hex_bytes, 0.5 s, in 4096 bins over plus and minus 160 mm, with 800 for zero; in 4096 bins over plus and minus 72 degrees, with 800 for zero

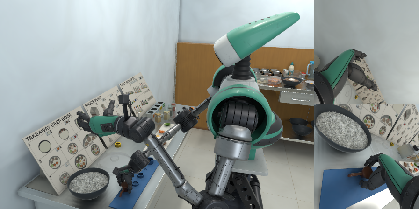R -136 774 971, 0 100 0, -60 0 80, 51, tips 15 14 124, 24 80 125, 6 80 125, -10 40 66, -21 39 60. L -204 326 813, -34 -10 94, 91 -28 30, 96, tips 15 12 123, 21 -106 124, 4 -106 125, -13 -107 122, -28 -104 102. Base. Camera 797, 0 35 94, 100 -1 0

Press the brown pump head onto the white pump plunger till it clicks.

8018058098008008009937FF84E7FF8007957FA8007A17FE800800800800800800800800800800800800000800800800800800800800800800800800800800800800800800800
